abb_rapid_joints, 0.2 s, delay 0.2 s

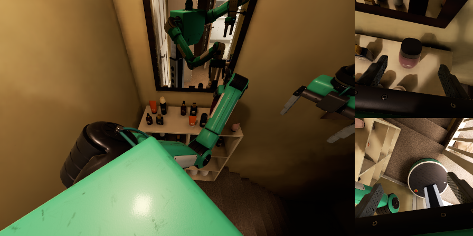R joints 121 18 -102 96 -64 85 -97, 543 -5 408, 5 1 -100, -16 -99 -2, 110. L joints 42 -7 10 89 144 95 25, 740 358 215, 43 45 -78, 72 -70 -1, 87. Torso joints 810. Camera 110 61 672, 46 53 -72, 75 -66 0
T_ROB_R: MoveAbsJ [120.9,18.3,-102.0,95.8,-63.8,84.6,-97.4], vmax, fine, tool0;
T_ROB_R: g_MoveTo 110.0;
T_ROB_L: MoveAbsJ [42.5,-6.8,9.5,88.9,144.4,95.4,25.3], vmax, fine, tool0;
T_ROB_L: g_MoveTo 87.4;
Set_torso [809.5];

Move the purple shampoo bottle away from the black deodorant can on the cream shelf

T_ROB_L: MoveAbsJ [44.3,-6.1,11.6,87.3,145.9,97.4,23.7], vmax, fine, tool0;
T_ROB_L: g_MoveTo 92.4;
